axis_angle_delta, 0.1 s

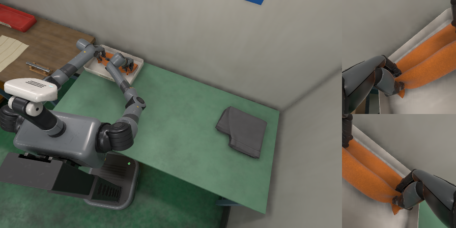R 717 -33 46, -5 2 -100, 97 -22 -5, 9, tips 18 31 124, 24 56 125, 6 56 125, -13 49 122. L 770 175 46, -5 1 -100, -97 22 5, 10, tips 17 -35 122, 25 -60 125, 6 -62 125, -13 -55 122. Base. Camera -143 -412 1162, 44 0 -90, 15 -99 8

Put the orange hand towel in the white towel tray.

right position: -0.1 0.0 -0.7; rotation: -0.29 -0.96 0.00 1.8; gripper: 0.0; thumb: 0.2 3.2 -1.3; index: -0.2 -1.8 -0.8; middle: 0.0 -1.0 -0.4; ring: 0.0 -0.1 0.0
left position: -0.1 0.1 -0.6; rotation: -0.31 -0.95 0.01 1.8; gripper: 0.0; thumb: 0.4 -2.5 -1.0; index: -0.1 1.8 -0.6; middle: 0.0 1.0 -0.5; ring: 0.0 0.2 -0.1
base: 0.0 0.0 0.0
